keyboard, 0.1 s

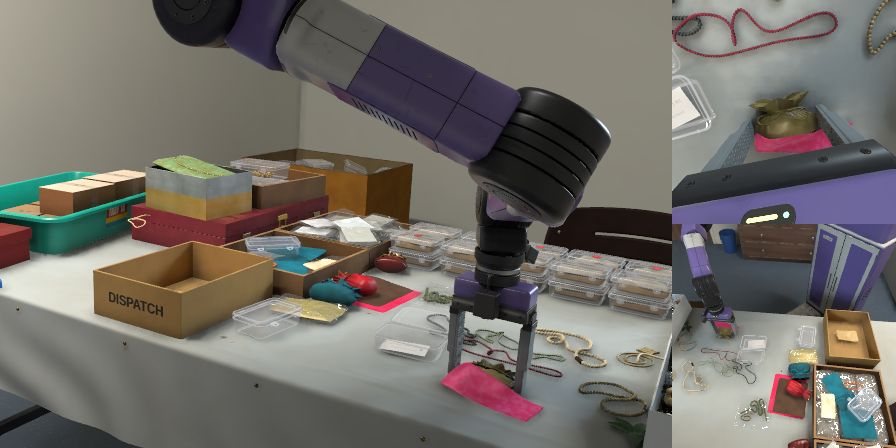R 245 456 1014, 0 100 0, 86 0 -52, 88. Camera 474, 1 23 97, 100 -5 0

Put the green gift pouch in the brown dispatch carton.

> d3 r3 w6 x4
